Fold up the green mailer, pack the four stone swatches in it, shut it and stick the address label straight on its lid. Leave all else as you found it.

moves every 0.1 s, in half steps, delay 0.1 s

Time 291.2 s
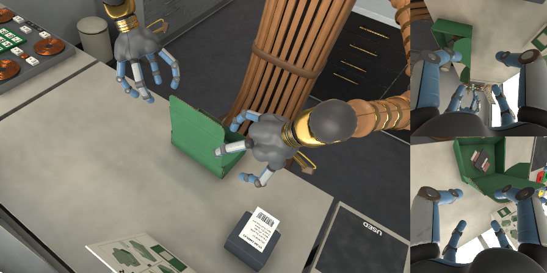C551 R477651412531592476494477403096t500443679i558500679m500558679r442500679e443582533 L535657360458584534519544412110t500565679i564500679m500435678r435500679e657615386

R580448444519488527500t500513500i488500500m500488500r512500500e536418366
R582458435519490527500t500503499i496500499m500497499r504500499e553430359 Le492498499
R582470431519490525500t500510497i486500496m500486496r514500496e568444354
R578482432516490524500t500505500i496500500m500496500r504500500e578458363
R567498442514492520500t500510501i492500501m500492501r508500501
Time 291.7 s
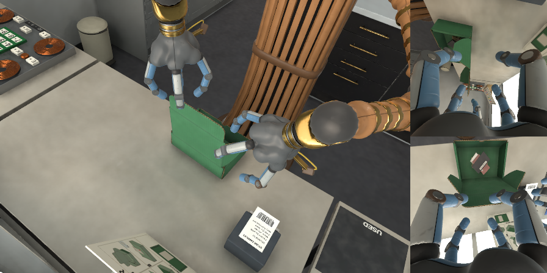C551 R498642395509600495508495400065t500458677i542500677m500542677r458500677e458563497 L536657360457584534519545412110t500565679i564500679m500435678r435500679e657616386

R554516458509494517500t500507501i493500502m500493502r507500502
R533530478504496511500t500504498i493500498m500494498r507500498
R515536495t500511495i482500493m500482493r518500493
R503534506t500501501i498500501m500498501r502500501
R499528506t500502500i496500500m500497500r503500500e505514493
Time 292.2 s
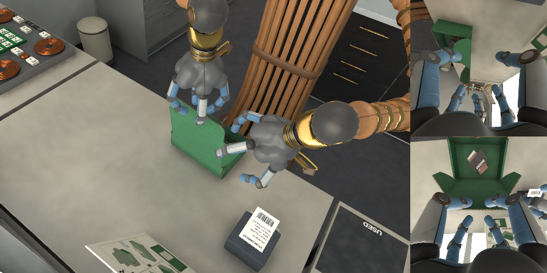C551 R506649388500600500511500401041t500469676i529500675m500529675r471500675e467566485 L536657360457584534519545412110t500565679i564500679m500435678r435500679e657615386

R501514504t500508497i489500496m500489496r511500496e507508491
R503502504500500500500t500498502i503500502m500503502r497500502
Rt500496503
Rt500495503i506500504m500507504r494500504
Rt500504500i498500501m500498501r502500501
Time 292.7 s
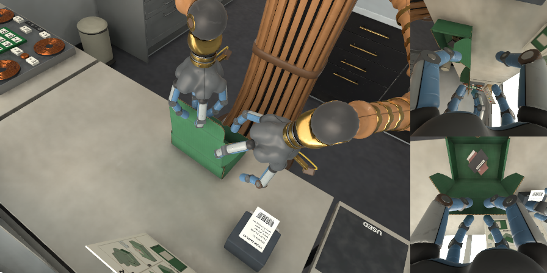C551 R506652388500600500511500401047t500466679i532500679m500533678r467500679e467566485 L536657360457584534519545412110t500565679i564500679m500435678r435500679e657615386

Rt500505500
Rt500505500i495500500m500496500r505500500
Rt500504500i495500500m500496500r505500500
Rt500505500i495500500m500496500
Rt500505500i495500500m500496500r505500500
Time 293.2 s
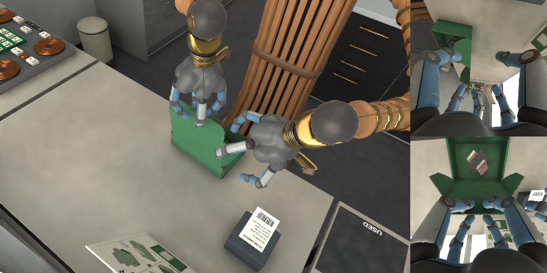C551 R506652388500600500511500401034t500474679i526500679m500527679r474500679e467566485 L536657360457584534519545412110t500565679i564500679m500435678r435500679e657615386

Rt500505500i495500500m500495500r505500500
Rt500505500i495500500m500495500r505500500
Rt500505500i495500500m500495500r505500500
Rt500505500i495500500m500495500r505500500
Rt500505500i495500500m500495500r505500500
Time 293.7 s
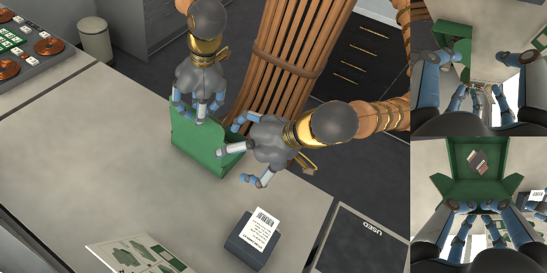C551 R506652388500600500511500401019t500482679i519500679m500521679r481500679e467566485 L536657360457584534519545412110t500565679i564500679m500435678r435500679e657615386

Rt500505500i494500500m500495500r505500500
Rt500505500i494500500m500495500r506500500
Rt500505500i494500500m500495500r506500500
Rt500500499i498500499m500494499r501500499
R501498504498500500500t500505497i493500496m500494497r507500496
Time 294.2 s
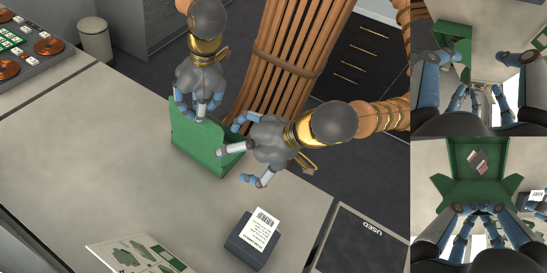C551 R506651388500600500511500401009t500487680i513500680m500515680r486500680e467566485 L536657360457584534519545412110t500565679i564500679m500435678r435500679e657615386

R501498508491500508500t500513492i481500488m500483489r519499488
R504498511484500513500t500521487i471501480m501474481r529499480
R506498513480500516500t500522486i468501477m501471479r532499478
R506496513478500516500
R506496513478500516500r530498479e492484512
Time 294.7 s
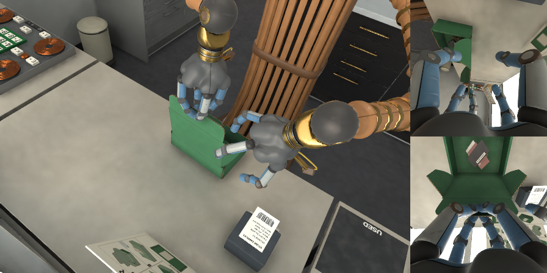C551 R507652390489598487512488401003t500489678i511500678m499512678r488501678e464563489 L536657360457584534519545412110t500565679i564500679m500435678r435500679e657615386

R508498513480500516500t500520487m502472480r530497479e495478509
R508498511480500516500e497484507
R506498511478500516500
R506500513479500518500
R509500517479500518500
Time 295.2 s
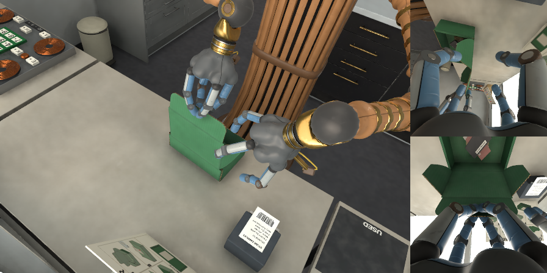C551 R508652392475592469515472405003t500489678i511499678m499513678r488501678e462558492 L536657360457584534519545413110t500565679i564500679m500435678r435500679e657616386

R514500520478500516500
R516502524480500516500i470502478m504471479r530496478
R519504525480500516500e508506488
R521506527482500515500e510506486
R521508529484500513500e510512486
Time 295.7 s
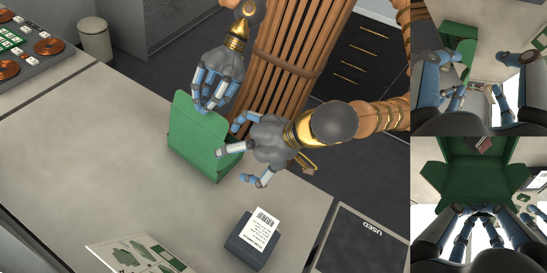C551 R513653397463580453520458411003t500489678i511499678m498513678r488501678e463559491 L536657360457584534519545412110t500565679i564500679m500435678r435500679e657615386

R521510529486500511500e506518489
R519514529488500510500i470503478r530495478e508520486
R519518529488500510500e513522482
R517524528488502510500
R514528524488502510500
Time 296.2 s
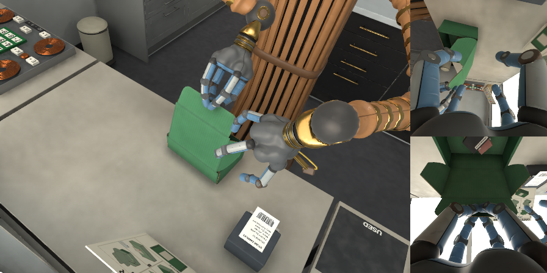C551 R518656403456571444524450417003t500490678i510500678m499513678r489502678e465563487 L536657360457584534519545412110t500565679i564500679m500435678r435500679e657615386

R509532519486500513500i470500478m505471479r530493479
R507534515484500515500
R502534512482500515500
R500534510480500516500e526540473
R499536508481500518500
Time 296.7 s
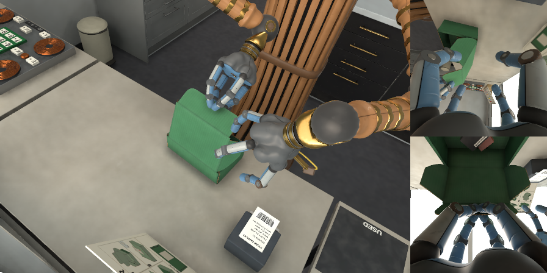C551 R521661406448553433531440427003t500489678i510499678m499512677r489502678e471573480 L536657360457584534519545412110t500565679i564500679m500435678r435500679e656615386

R497540507483500517500i469501477m505472480r529493479
R496542503486500513500i470501478m501472480r530498478
R496542501490500510500
R494538499493500507500e522532486
R494534499497500505500e513520492
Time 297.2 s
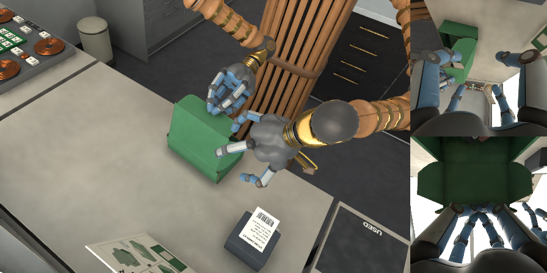C551 R521668407442533426540433438005t500488679i511499679m497513678r487504678e479584474 L536657360457584534519544412110t500565679i564500679m500435678r435500679e656615386

hold
R494520501
hold
R494518501
hold
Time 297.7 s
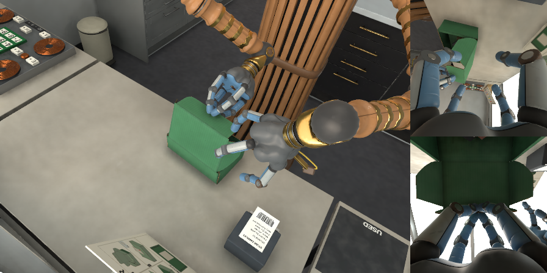C551 R521669406441530425542432440006t500488679i511498679m497514678r487504679e480586473 L536657360457584534519545412110t500565679i564500679m500435678r435500679e656615386

hold
R494522499504502501500
R491528497497504507500
R491532497497504507500
R491532497497504505500
R491532497499502504500
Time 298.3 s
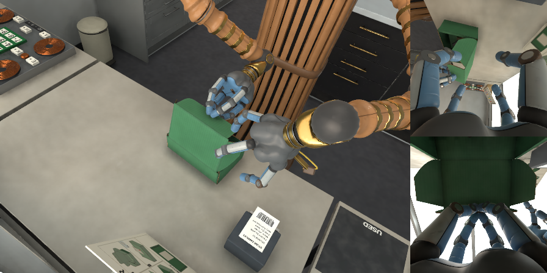C551 R520671406438519424545430445006t500488679i510498679m496514678r486505679e485592471 L536657360457584534519544412110t500565679i564500679m500435678r435500679e656615386

R493530497502500502500e501526506
hold
hold
R496520501511502494500
R496520501
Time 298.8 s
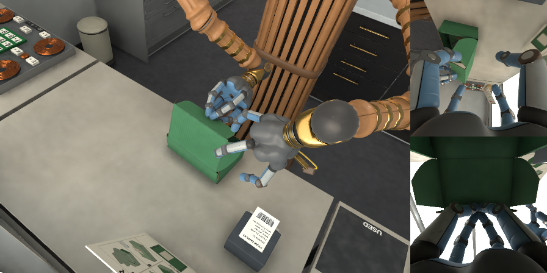C551 R520672405437512423548429449007t500488679i510498679m496515678r486505679e486596471 L536657360457584534519544412110t500565679i564500679m500435678r435500679e656615386

hold
hold
R493502497520502488500
R491486497529502481500
R491478497530500477500
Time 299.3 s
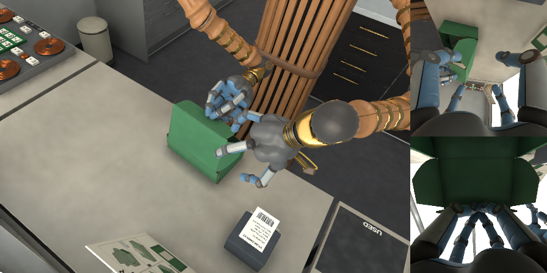C551 R519670405437520425545430444006t500489679i510499678m496514678r486505679e483592472 L536657360457584534519545412110t500565679i564500679m500435678r435500679e656615386

R492474499529500479500e454446528
R494472499525500481500t500521486e462448525
R494474499523500482500e468452524
R494478499520502484500
R494484501514502489500t500514491i479500485m503477486r524496485
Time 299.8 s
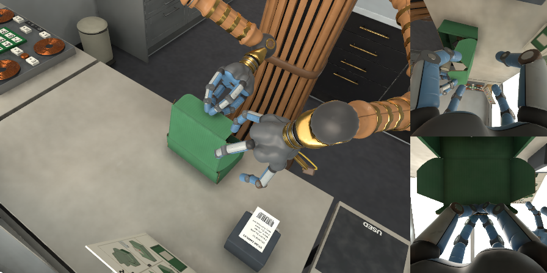C551 R518663404442543431535436432003t500491678i509500678m498513678r488504678e474580478 L536657360457584534519545412110t500565679i564500679m500435678r435500679e656615386

R496492501509500494500t500503498i495500496m502493496r507497496
Rt500497501i503500501m501502501r498498501
Rt500496501i504500501m501503501r497498501
Rt500493500i507500500m501507500r493498500
Rt500489500i512500500m502514500r487497499
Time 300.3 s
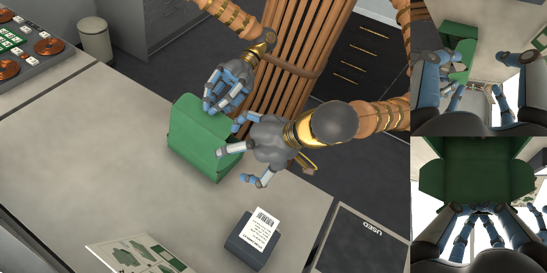C551 R518662403443547432533438429011t500486679i514500678m499517679r485502679e472578479 L536657360457584534519545412110t500565679i564500679m500435678r435500679e657615386

Rt500484500i516500500m502521499r480497499
R501500504t500483501i518500501m501519501r475497499
Rm500511501r479498499
Rm500502501
R501496506r502500501
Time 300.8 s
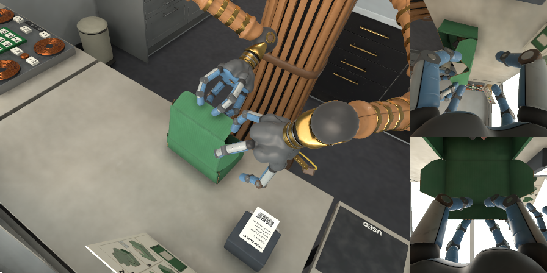C551 R518662403443547432533438429052t500466679i534500679m500537679r457499677e472578479 L536657360457584534519545412110t500565679i564500679m500435678r435500679e657615386

R516486522r508501502
R529476538e505500495
R531474539e507498493
R524478532e507496493
R511488518m500499500r501500500
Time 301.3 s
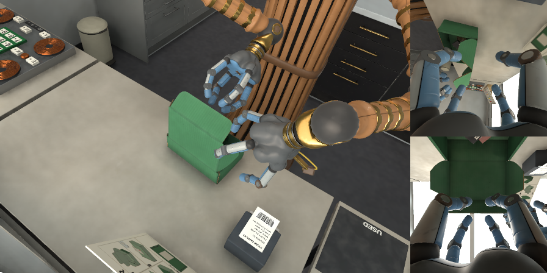C551 R524657411444547432533438429051t500465679i535500679m500536679r464500679e473577478 L536657360457584534519545412110t500565679i564500679m500435678r435500679e657615386

hold
R498500502
hold
hold
hold
R499500506
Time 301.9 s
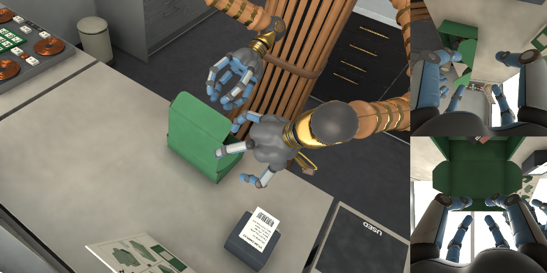C551 R524657411443547432533438429050t500465679i535500679m500535679r465500679e474577478 L536657360457584534519545412110t500565679i564500679m500435678r435500679e657615386

hold
hold
R499498504
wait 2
R485482509499496484500t500496500i504500500m500504500r496500500 L504504499504498513500t500503500i503500500m500498500r497500500
R470466515499492470500t500498500i502500500m500502500r498500500 L507510495511496527500e524544522
